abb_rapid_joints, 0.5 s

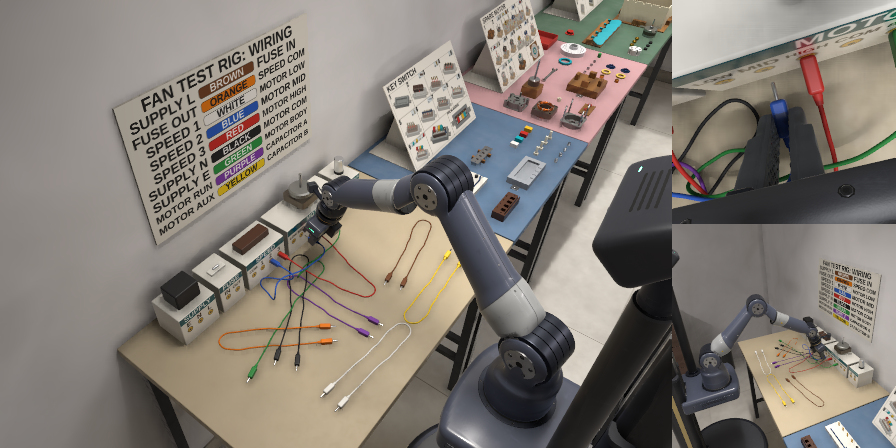R joints 9 53 66 5 40 -12, 692 -86 854, 38 0 -92, -1 -100 0, 11. Torso joints 448. Base. Camera -7 726 1906, 45 -58 -68, -79 -61 0
MoveAbsJ [8.9,52.7,65.6,5.0,39.5,-11.8], vmax, fine, tool0;
g_MoveTo 10.8;
Set_torso [448.1];
Set_base [0.0,0.0,0.0];

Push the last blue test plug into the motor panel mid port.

MoveAbsJ [8.3,54.2,62.7,4.7,40.9,-11.1], vmax, fine, tool0;
g_MoveTo 0.0;
Set_base [0.0,-0.2,0.0];
